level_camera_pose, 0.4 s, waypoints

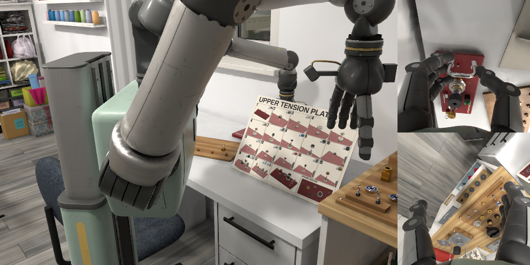R 280 253 629, 0 100 0, 11 0 99, 126, tips 0 -75 145, 23 74 147, 0 74 147, -23 74 147. L 347 542 1419, 2 100 3, -74 4 -67, 46, tips 0 29 145, 23 -24 146, 0 -34 147, -23 -24 146. Base. Camera 629, -1 35 94, 100 4 0
R570563407500600500511500599126t500500500i500500500m500500500r500500500 L587636605502600503426504433046t500500500i500500500m500500500r500500500 B500500500

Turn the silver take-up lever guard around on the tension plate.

L588635604502600502420503440032t500499500i500497500m500507499r500497501
